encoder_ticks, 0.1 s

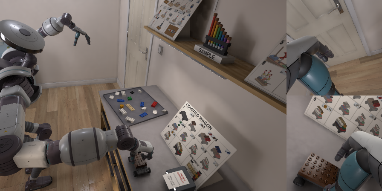R joints 141 97 -102 88 89 -56 -1, 626 -788 77, 0 1 -100, 99 -14 0, 47, tips 21 12 153, 22 104 154, 9 54 93. L joints 133 85 -62 118 82 -94 40, 599 481 329, 0 0 -100, -98 -18 0, 119, tips 21 14 152, 30 -130 154, 6 -130 154. Torso joints 284. Camera 269 -1279 866, 46 71 -53, 87 -47 11
3656,3151,886,3048,3063,1411,2035,47,21,12,153,22,104,154,9,54,93,3565,3018,1346,3390,2985,984,2504,119,21,14,152,30,-130,154,6,-130,154,284

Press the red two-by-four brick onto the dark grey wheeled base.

3654,3138,907,3067,3057,1391,2052,47,21,12,153,22,104,154,9,54,92,3564,3018,1345,3390,2985,984,2504,119,21,14,152,30,-130,154,6,-130,154,284
